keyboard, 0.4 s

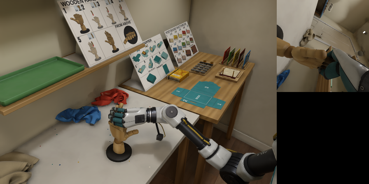R -99 570 780, -82 14 56, -58 -16 -80, 7, tips 17 37 123, 21 58 125, 4 60 125, -12 56 121, -27 59 109. Base. Camera 761, 0 50 87, 100 0 0

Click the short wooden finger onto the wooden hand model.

> f2 w1 z10 thumb 1 -10 1 index 0 8 1 middle 0 7 0 ring 0 6 1 little -1 7 1
